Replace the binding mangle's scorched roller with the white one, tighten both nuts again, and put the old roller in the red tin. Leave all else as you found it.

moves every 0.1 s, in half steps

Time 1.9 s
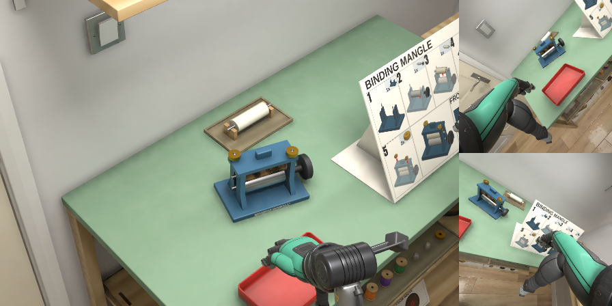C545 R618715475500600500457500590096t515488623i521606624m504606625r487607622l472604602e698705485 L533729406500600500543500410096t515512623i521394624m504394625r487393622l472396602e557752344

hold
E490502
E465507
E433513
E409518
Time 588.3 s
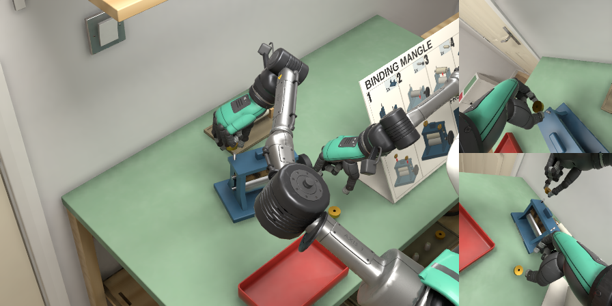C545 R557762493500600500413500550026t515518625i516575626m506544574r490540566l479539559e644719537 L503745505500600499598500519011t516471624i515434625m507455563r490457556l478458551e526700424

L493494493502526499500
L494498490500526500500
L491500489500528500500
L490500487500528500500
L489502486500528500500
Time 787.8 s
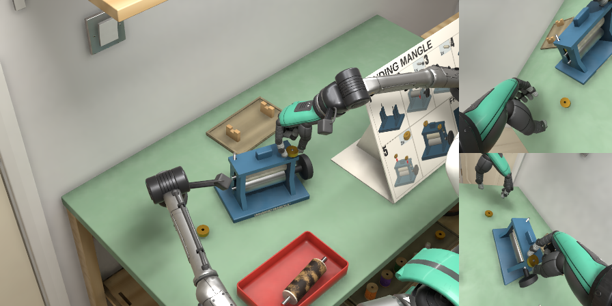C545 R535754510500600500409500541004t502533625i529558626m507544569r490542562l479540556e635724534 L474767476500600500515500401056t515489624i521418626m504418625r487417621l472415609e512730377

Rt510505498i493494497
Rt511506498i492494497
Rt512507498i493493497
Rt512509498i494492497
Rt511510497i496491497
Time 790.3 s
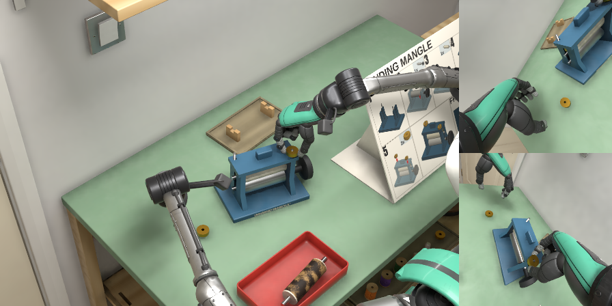C545 R535754510500600500409500540012t513527625i516564626m507544569r490542562l479540556e635724534 L474767476500600500515500401056t515489624i521418626m504418625r487417621l472415609e512730377

Rt505500500i498500500
Rt503497500i499503500
Rt501495500i499504500
Rt497496500i502503500
Rt490499500i509500500
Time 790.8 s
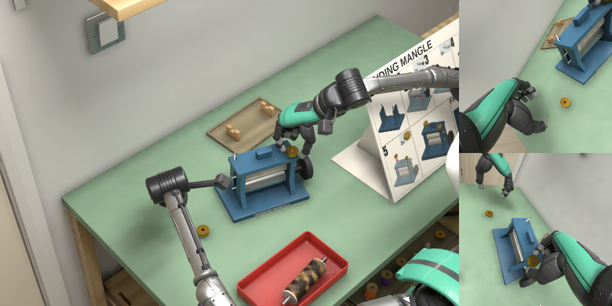C545 R535754510500600500409500541018t515523625i516568626m507544569r490542562l479540556e635724534 L474767476500600500515500401056t515489624i521418626m504418625r487417621l472415609e512730377

Rt484505500i514496500
Rt484508500i514493500
Rt492509499i507492499
Rt501510499i499491498
Rt508511499i495490498
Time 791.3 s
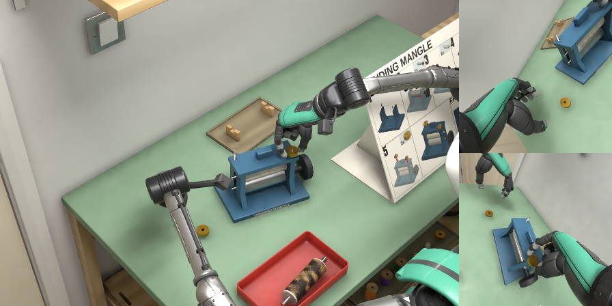C545 R535754510500600500409500541003t500533624i530558625m507544569r490542562l479540556e635724534 L474767476500600500515500401056t515489624i521418626m504418625r487417621l472415609e512730377

Rt508509499i494490497
Rt509505500i495493498
hold
Rt510505499i494494497
Rt511505498i493494497
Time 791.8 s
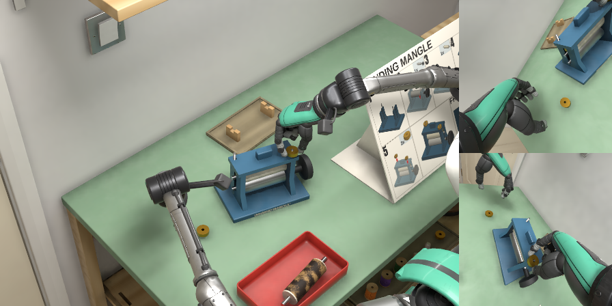C545 R535754510500600500409500541005t502532625i527559626m507544569r490542562l479540556e635724534 L474767476500600500515500401056t515489624i521418626m504418625r487417621l472415609e512730377

Rt512506498i493494497
Rt512507498i493493497
Rt511509498i494492497
Rt510510497
hold
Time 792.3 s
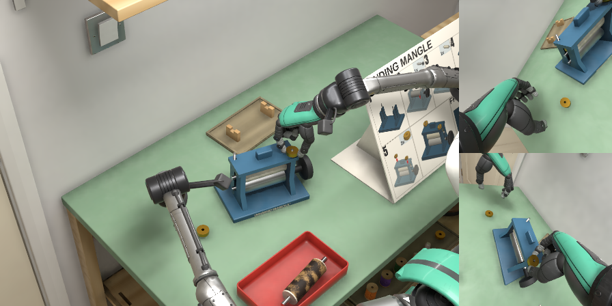C545 R535754510500600500409500540012t514527625i516564626m507544569r490542562l479540556e635724534 L474767476500600500515500401056t515489624i521418626m504418625r487417621l472415609e512730377

Rt504498500i499502500
Rt502495500i499505500
Rt500495500i500504500
Rt493498500i506502500
R500500500t486503500i512497500
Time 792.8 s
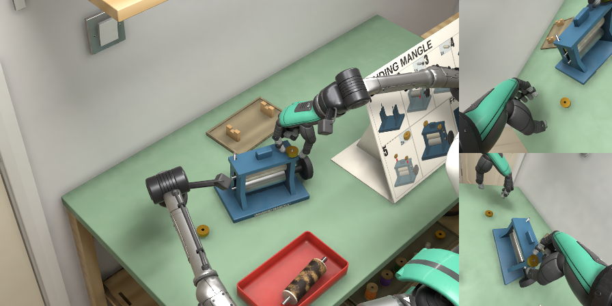C545 R535754510500600500409500541018t512523625i519568626m507544569r490542562l479540556e635724534 L474767476500600500515500401056t515489624i521418626m504418625r487417621l472415609e512730377

Rt483507500i515493500
Rt488508500i510492500
Rt498509500i503492499
Rt505510499i496490498
Rt509511499i494489497
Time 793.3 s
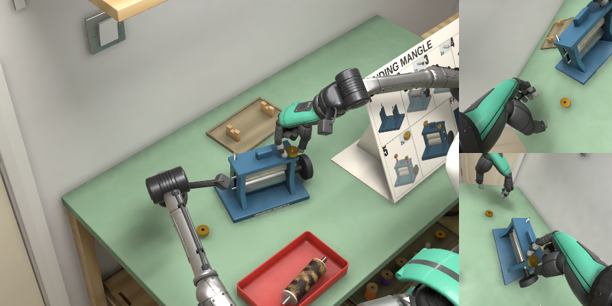C545 R535754510500600500409500541003t500533625i530558625m507544569r490542562l479540556e635724534 L474767476500600500515500401056t515489624i521418626m504418625r487417621l472415609e512730377

Rt509506500i495493498
Ri495494498
Rt509505499i494494498
Rt511505498i494494497
Rt512506498i493494497
Rt512507498i493493497
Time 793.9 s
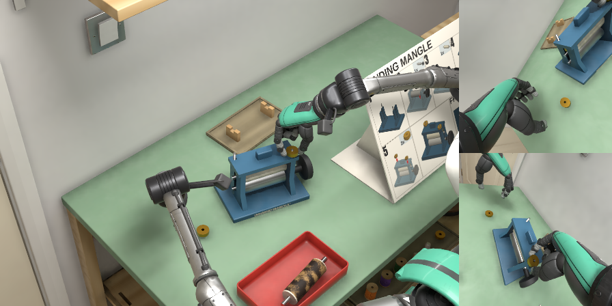C545 R535754510500600500409500540008t505529624i524561626m507544569r490542562l479540556e635724534 L474767476500600500515500401056t515489624i521418626m504418625r487417621l472415609e512730377

Rt512508498i494492497
Rt511510497i495491497
hold
Rt504499500i498501500
Rt502496500i499504500
